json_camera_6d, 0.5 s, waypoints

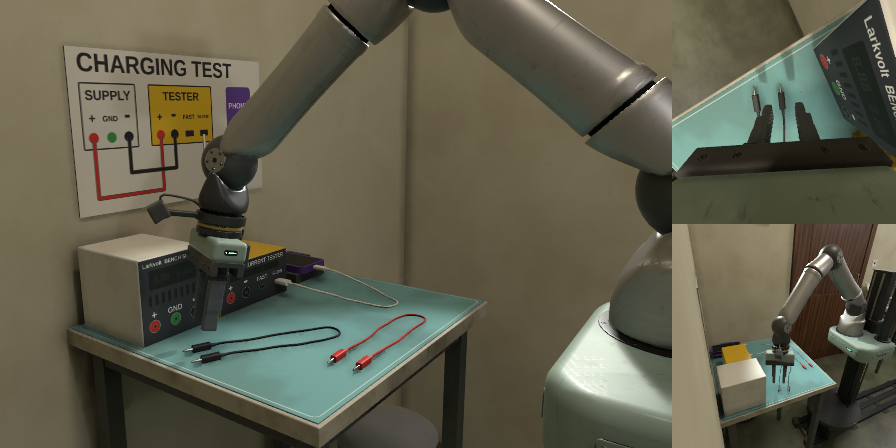R -186 133 816, -17 98 9, -51 -17 85, 29. Base. Camera 341, 0 -98 -20
{"arm": {"position": [-0.186, 0.133, 0.816], "rotation": [-0.845, -0.099, -0.525, -0.505, -0.171, 0.846], "gripper": 0.029}, "base": [0.000, 0.000, 0.000]}

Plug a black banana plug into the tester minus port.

{"arm": {"position": [-0.190, 0.144, 0.814], "rotation": [-0.843, -0.099, -0.529, -0.509, -0.171, 0.843], "gripper": 0.029}, "base": [0.000, 0.000, 0.000]}
